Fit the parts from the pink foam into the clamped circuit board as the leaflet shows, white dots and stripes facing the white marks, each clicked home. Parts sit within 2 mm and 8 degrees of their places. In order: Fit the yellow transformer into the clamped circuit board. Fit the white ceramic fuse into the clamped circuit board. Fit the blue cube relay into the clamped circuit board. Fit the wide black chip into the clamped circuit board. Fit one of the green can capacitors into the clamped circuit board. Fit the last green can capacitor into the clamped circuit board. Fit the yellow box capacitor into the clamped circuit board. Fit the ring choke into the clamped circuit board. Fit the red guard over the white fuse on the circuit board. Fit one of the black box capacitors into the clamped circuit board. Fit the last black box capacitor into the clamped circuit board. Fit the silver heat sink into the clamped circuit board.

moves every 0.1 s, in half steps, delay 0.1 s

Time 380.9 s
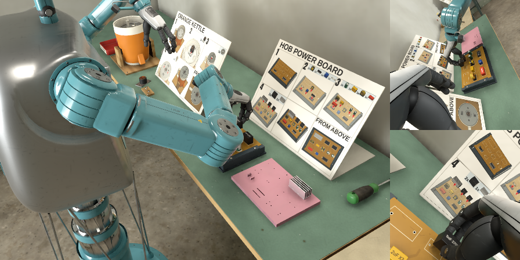C537 R519682500500600501588500548014t515532624i524562625m506561626e501633414 L454636557500600500419500559096t515512623i521394624m504394625e379628570

R500518500
hold
hold
hold
R500500500498496502500
R502502502494492502500
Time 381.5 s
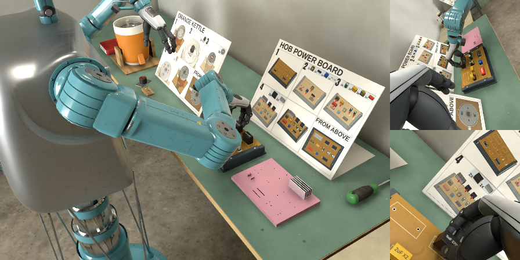C537 R519685500500600501588499548014t515532624i524562625m506561626e500634414 L454636557500600500419500559096t515512623i521394624m504394625e379628570

R502504502496494502500
R500506502498496502500
R500506500t501522492i498489496
R500504500
hold
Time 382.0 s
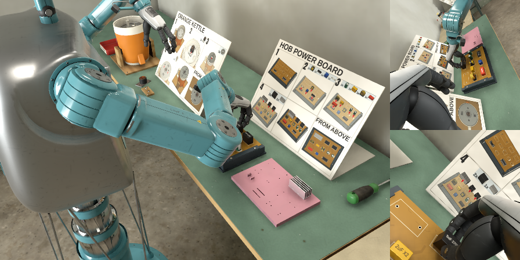C537 R520686500498600498586502552014t515532624i524562625m506561626e500634415 L454636557500600500419500559096t515512623i521394624m504394625e379628570

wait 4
R500502498
hold
hold
R500502498
hold
hold
R502502498498498500500t500522492
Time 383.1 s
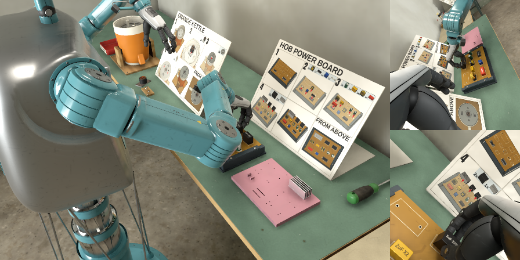C537 R520686500498600499586502552014t515532624i523561625m506561626e500634414 L454636557500600500419500559096t515512623i521394624m504394625e379628570

hold
R500502498
hold
hold
R500504500500500498500
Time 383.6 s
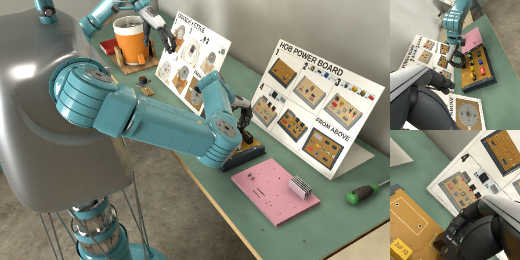C537 R520686500498600498585502552014t515532624i523561625m506561626e500634414 L454636557500600500419500559096t515512623i521394624m504394625e379628570

R500506500
R500508500498500498500
R500512500
R500514500498498500500
R500514498
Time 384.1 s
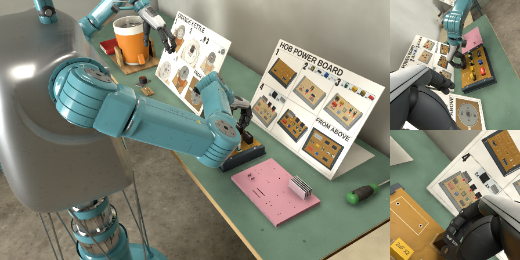C537 R520687500500600497585501552014t515532624i523561625m506561626e499634415 L454636557500600500419500559096t515512623i521394624m504394625e379628570

R500514498
R500514498
hold
hold
R500508498t499522492m500489495
R500502498
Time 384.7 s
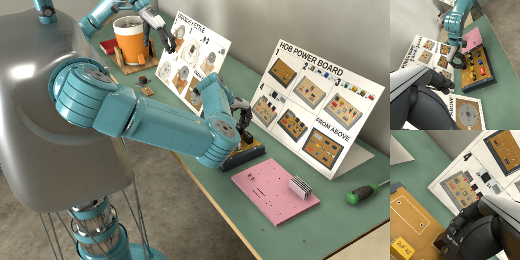C537 R520687500500600497585501553014t515532624i523561625m506560626e499634415 L454636557500600500419500559096t515512623i521394624m504394625e379628570

R500500498
R500498498
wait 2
Rt499511497i499494499m500494498
Rt500501500i500499500m500499500
Rt500499500i500501500m500501500
Rt500498500i500501500m500501500
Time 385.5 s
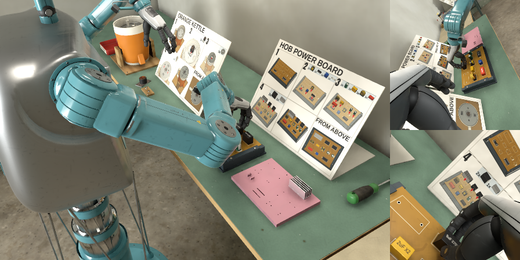C537 R520687500500600497585502553017t515530624i523563626m506562626e499634415 L454636557500600500419500559096t515512623i521394624m504394625e379628570

Ri500502499m500502499
Rt500497499i500502499m500502499
Rt500497500i500503500m500503500
Rm500502500
Ri500501500m500503500
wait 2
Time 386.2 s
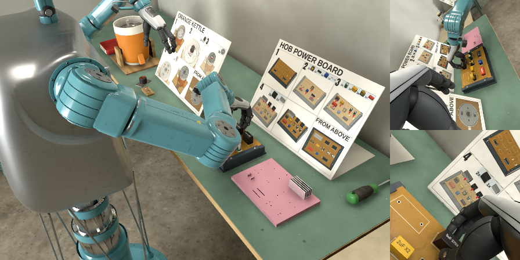C537 R520687500500600497585502553025t515526624i523567625m506566626e499634415 L454636557500600500419500559096t515512623i521394624m504394625e379628570

hold
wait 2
R500488500t500496500i501504501m500503500
R502476498
R507468488t500497500
R514470473500502500500i500501500e518482475
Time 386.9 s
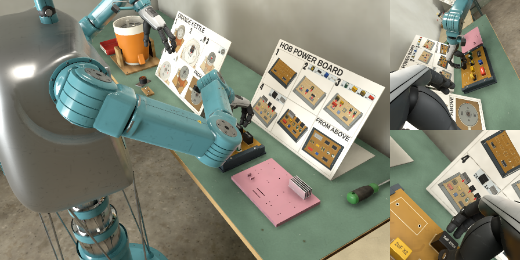C537 R520685500500600497585502553031t515524624i524570626m506570626e500634414 L454636557500600500419500559096t515512623i521394624m504394625e379628570

R527482452
R540494431500502500500
R548500411500502500500
R556500398502502500500
R561500392e508476397
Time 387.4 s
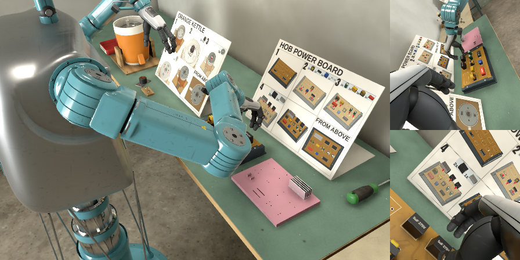C537 R528680485500600497586501552033t515523624i524571626m506571626e504630400 L454636557500600500419500559096t515512623i521394624m504394625e379628570

R565500390500504500500e502468400
R565500390e496466406
R561500392502504502500
R559502394
R560506396502502500500
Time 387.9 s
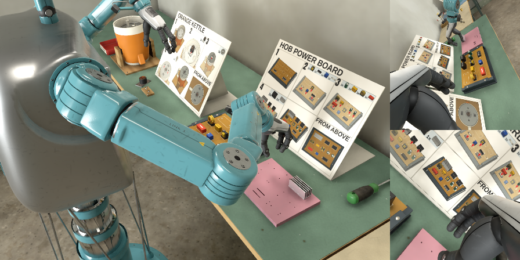C537 R544680456500600499587501549033t515523624i524571626m506571626e503623374 L454636557500600500419500559096t515512623i521394624m504394625e379628570

R552516409
R541522425500502500500
R529520450500502500500
R518514469
R507508486
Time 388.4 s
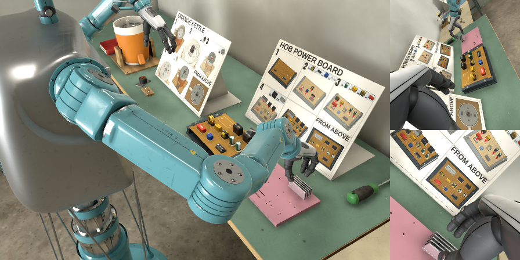C537 R556684435500600500588500548033t515523624i524571626m506571626e499618361 L454636557500600500419500559096t515512623i521394624m504394625e379628570

hold
hold
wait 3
R500500502
hold
hold
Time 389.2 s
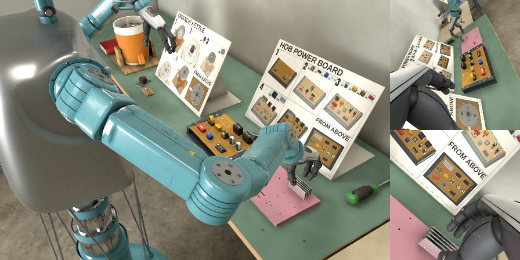C537 R557685433500600500588500548033t515523624i524571626m506571626e499618361 L454636557500600500419500559096t515512623i521394624m504394625e379628570

hold
R500506502
R500512502
R500518502
R500520502
R500520502
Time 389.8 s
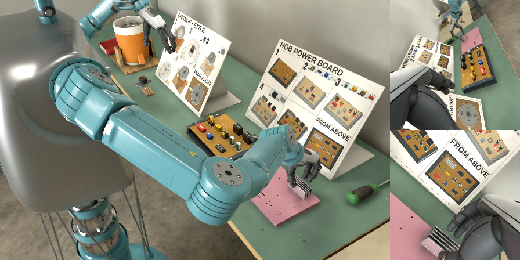C537 R557688433500600500588500548033t515523624i524571626m506571626e499619362 L454636557500600500419500559096t515512623i521394624m504394625e379628570

R498518500
R500516500
R500510500
R500504500
R500502500
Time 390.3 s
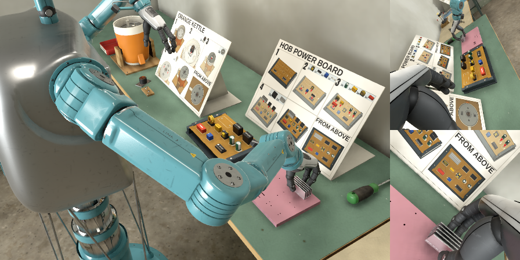C537 R557692434500600500588500548033t515523624i524571626m506571626e499621363 L454636557500600500419500559096t515512623i521394624m504394625e379628570

hold
Rt500505500i500494500m500494500
hold
Rt500505500i500494500m500494500
Rt500504500i500494499m500494499
Rt501504499i499496499m500497499
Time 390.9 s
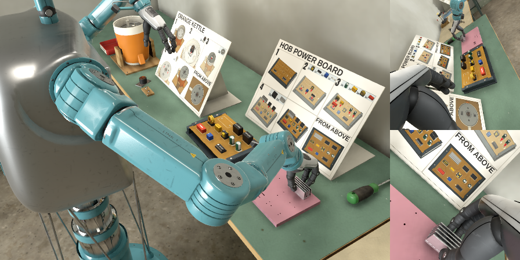C537 R557692434500600500588500548024t515527624i524566626m506566626e499621363 L454636557500600500419500559096t515512623i521394624m504394625e379628570

Rt501514496i499493498m500493497
Rt502524492i498489496m499490495
Rt503525491i498488496m499488495
Rt503526491i498486496m499487495
hold
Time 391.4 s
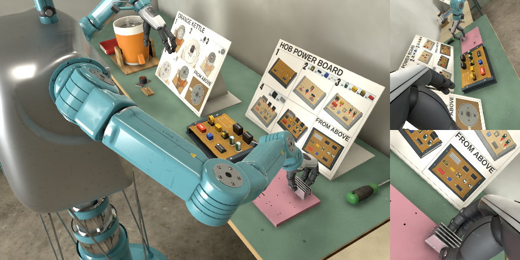C537 R557692434500600500588500548020t515529624i524564625m506564625e499621363 L454636557500600500419500559096t515512623i521394624m504394625e379628570

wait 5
R500498498
hold
hold
hold
R498488500e504488498
R496472504
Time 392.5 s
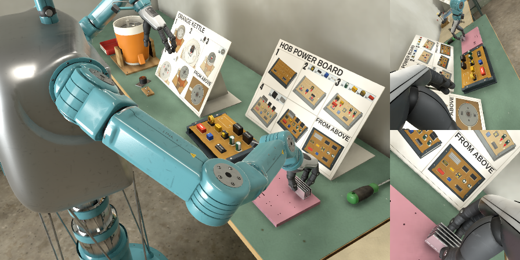C537 R557692433500600500588500548020t515529624i524564626m506564626e499621363 L454636557500600500419500559096t515512623i521394624m504394625e379628570

R487444519
R478422537
R468426558
R457448575
R446474594
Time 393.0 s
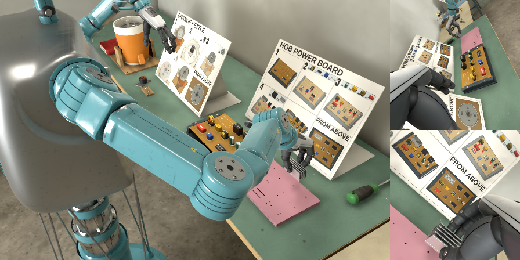C537 R553678441500600500588500548020t515528624i524564626m506564625e501617363 L454636557500600500419500559096t515512623i521394624m504394625e379628570

R439490608e521528577
R433498616e520530591
R433498616e514530599
R433500616e507530606
R433498616e499526612
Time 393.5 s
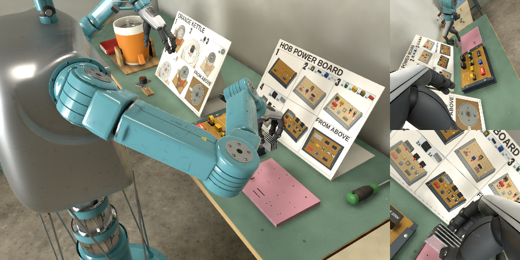C537 R537674469500600500588500548020t515528624i524564626m506564625e506624384 L454636557500600500419500559096t515512623i521394624m504394625e379628570

R431500619e491522615
R433502618e483516617
R437502612e475510614
R440500604e471506604
R449500587502500500500e469500586
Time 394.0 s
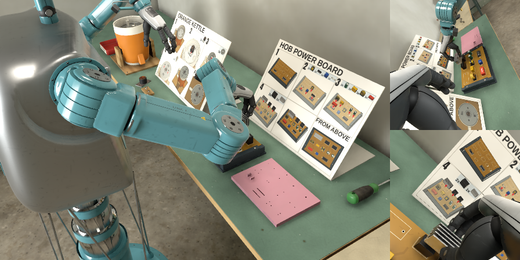C537 R520674500500600499588501548020t515528624i524564626m506564625e503629414 L454636557500600500419500559096t515512623i521394624m504394625e379628570

R460502569
R473510546
R484522527
R493534512
R496538504
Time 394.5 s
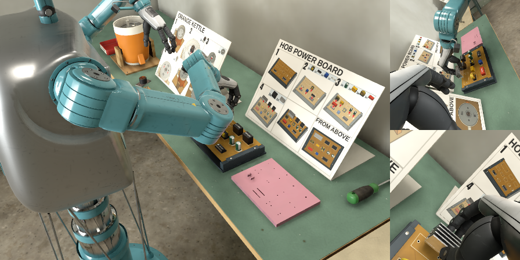C537 R511677516500600500588501548020t515528624i524564626m506564625e496630431 L454636557500600500419500559096t515512623i521394624m504394625e379628570

R500532500
R500524500
R500514500
hold
hold
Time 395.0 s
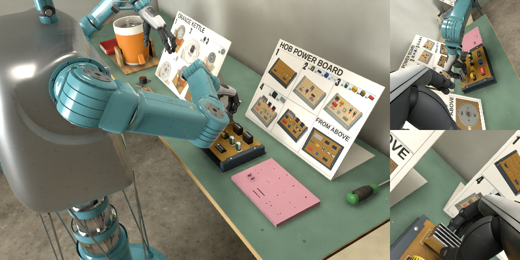C537 R510684517500600500588500548020t515528624i524564626m506564625e494633431 L454636557500600500419500559096t515512623i521394624m504394625e379628570

hold
R502500500500500502500
R504504502
hold
R500504502
R500504500
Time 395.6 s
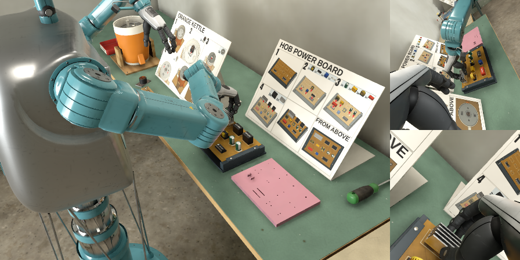C537 R511685517499600500588501548020t515528624i524564626m506564625e494633431 L454636557500600500419500559096t515512623i521394624m504394625e379628570

R500504500
hold
hold
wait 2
R498500502
hold
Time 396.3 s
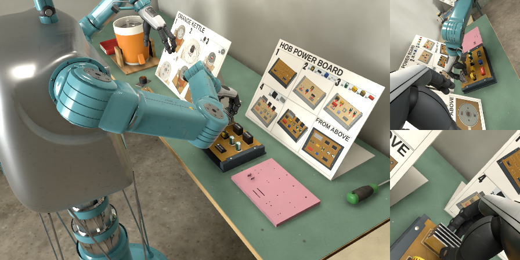C537 R511686517499600500588501548020t515528624i524564626m506564625e493633431 L454636557500600500419500559096t515512623i521394624m504394625e379628570

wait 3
R502500500
hold
R502500498502500500500
hold
Rt502525491i498486495m500488495
hold
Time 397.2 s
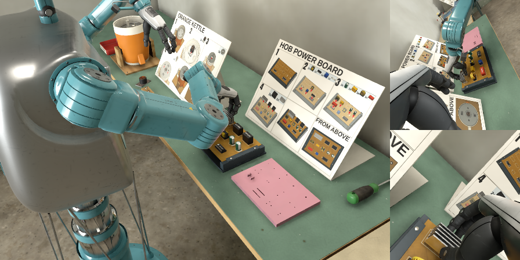C537 R511686517499600501588500548020t515528624i524564626m506564625e493633431 L454636557500600500419500559096t515512623i521394624m504394625e379628570

hold
R500502500
R500504500
R500508500
R500510500
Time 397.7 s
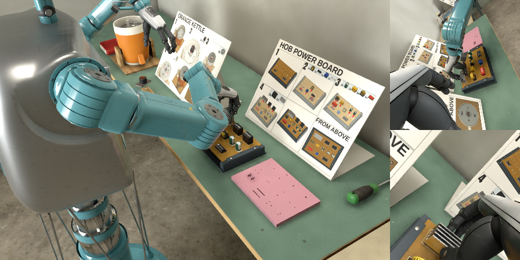C537 R511686517499600501588501548020t515528624i525563626m507564625e493633431 L454636557500600500419500559096t515512623i521394624m504394625e379628570

R500510500
R500510500
R500512500
R500514500
hold
hold
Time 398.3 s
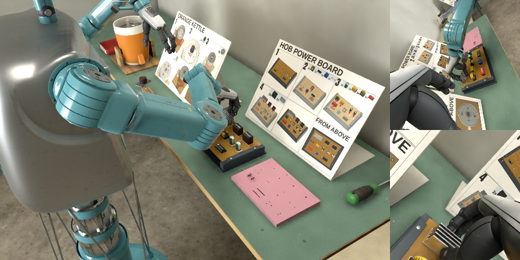C537 R511687517499600501588500548020t514528624i524563625m507563625e493634431 L454636557500600500419500559096t515512623i521394624m504394625e379628570

R500508500
R500502500
R500498500
R500496500
R500496500500500500500
hold
Rt503526491m499489496
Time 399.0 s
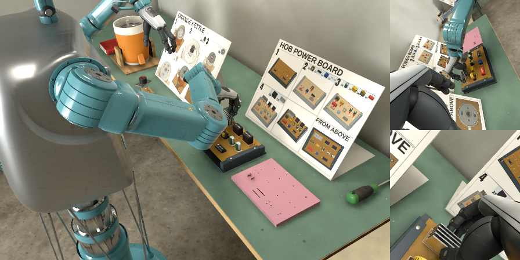C537 R511687517499600501588501548020t515528624i524563625m507563625e493634431 L454636557500600500419500559096t515512623i521394624m504394625e379628570

hold
hold
R500502500
R500506500500502500500
R500508500
R500510500
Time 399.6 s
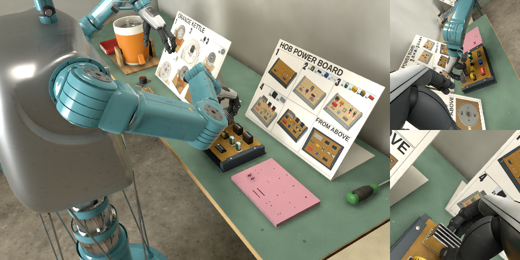C537 R511687517499600501588501547020t515528624i524563625m507563626e493634431 L454636557500600500419500559096t515512623i521394624m504394625e379628570

R500512500
R500514498e502498502
R500514498
R500516500
hold
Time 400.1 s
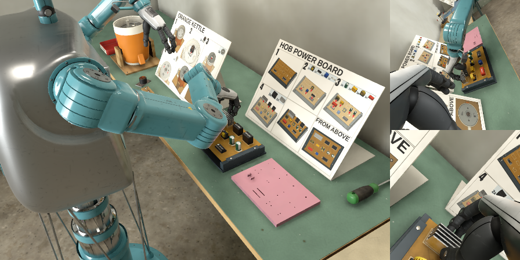C537 R511687517499600501588500547020t514528624i524563625m507563625e493633431 L454636557500600500419500559096t515512623i521394624m504394625e379628570

Rt505526491
R500508498
R500502498
R500498500
R500496500
hold
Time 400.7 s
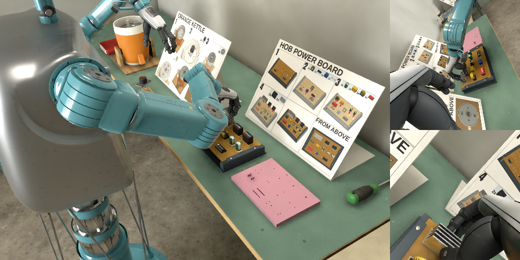C537 R511687517499600501588501547020t515528624i525563625m507563625e493633431 L454636557500600500419500559096t515512623i521394624m504394625e379628570

hold
R500498500500502500500t502514496i498493498m499494498
Rt500501500i500499500m500499500
Rt500499500i500501500m500501500
R500498500t500499500i500502500m500502500
Rt500499500i500502500
Rt500498500i500503500m500503500
Rt501496500i500505500m500505500
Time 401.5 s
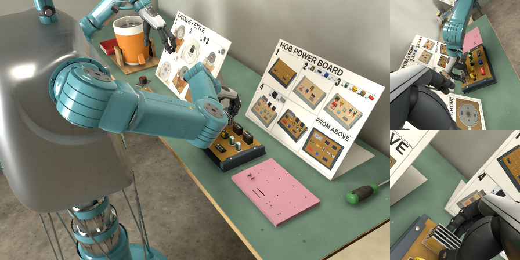C537 R511687517499600501589501546025t515525624i524565626m507566626e493633432 L454636557500600500419500559096t515512623i521394624m504394625e379628570

hold
Rt500499500m500502499
Rt500501500i499501500
hold
hold
R500490500
